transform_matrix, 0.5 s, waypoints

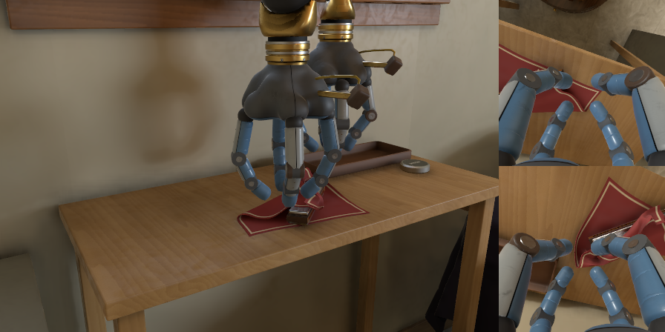R 460 175 859, 0 1 -100, 10 99 1, 43, tips 0 -32 179, 31 0 179, 0 31 179, -31 0 179. L 302 301 836, 0 0 -100, -100 9 0, 44, tips 0 32 178, 32 0 179, 0 -32 179, -31 0 179. Base. Camera -301 459 1059, 94 -16 -29, -17 -98 -1
right matrix: -0.995 0.102 0.005 0.460 0.102 0.995 0.007 0.175 -0.004 0.007 -1.000 0.859; gripper: 0.043; thumb: 0.000 -0.032 0.179; index: 0.031 0.000 0.179; middle: 0.000 0.031 0.179; ring: -0.031 0.000 0.179
left matrix: -0.093 -0.996 0.004 0.302 -0.996 0.093 0.000 0.301 -0.001 -0.004 -1.000 0.836; gripper: 0.044; thumb: 0.000 0.032 0.178; index: 0.032 0.000 0.179; middle: 0.000 -0.032 0.179; ring: -0.031 0.000 0.179
base: 0.000 0.000 0.000

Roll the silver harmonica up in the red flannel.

right matrix: -0.989 0.146 0.002 0.443 0.146 0.989 0.002 0.176 -0.001 0.002 -1.000 0.857; gripper: 0.062; thumb: 0.000 -0.042 0.179; index: 0.042 0.000 0.179; middle: 0.000 0.042 0.179; ring: -0.042 0.000 0.179
left matrix: -0.093 -0.996 0.004 0.293 -0.996 0.093 0.000 0.319 0.000 -0.004 -1.000 0.837
